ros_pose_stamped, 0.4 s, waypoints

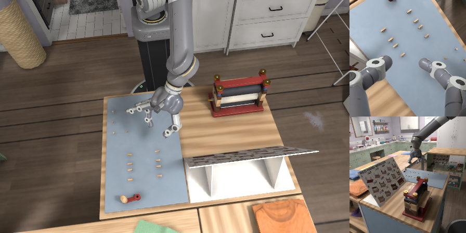R 692 -38 194, 27 -39 -88, -65 -74 14, 46, tips 0 -40 176, 30 124 158, 0 30 178, -30 124 158. Base. Camera 1213 -7 1055, -54 4 -84, 13 99 -4
pose: {position: {x: 0.6920, y: -0.0383, z: 0.1937}, orientation: {x: 0.913, y: -0.327, z: 0.198, w: 0.145}}
gripper: {position: 0.0462}
thumb: {thumb_x: 0.0000, thumb_y: -0.0395, thumb_z: 0.1760}
index: {index_x: 0.0303, index_y: 0.1240, index_z: 0.1576}
middle: {middle_x: 0.0000, middle_y: 0.0300, middle_z: 0.1780}
ring: {ring_x: -0.0303, ring_y: 0.1239, ring_z: 0.1577}
base: {forward: 0.0000, left: 0.0000, turn_left: 0.000}

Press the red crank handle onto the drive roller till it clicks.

pose: {position: {x: 0.7795, y: -0.1078, z: 0.1537}, orientation: {x: 0.874, y: -0.376, z: 0.262, w: 0.164}}
gripper: {position: 0.0312}
thumb: {thumb_x: 0.0000, thumb_y: -0.0295, thumb_z: 0.1745}
index: {index_x: 0.0303, index_y: 0.1228, index_z: 0.1585}
middle: {middle_x: 0.0000, middle_y: 0.0200, middle_z: 0.1754}
ring: {ring_x: -0.0303, ring_y: 0.1234, ring_z: 0.1584}
base: {forward: 0.0001, left: 0.0000, turn_left: -0.001}
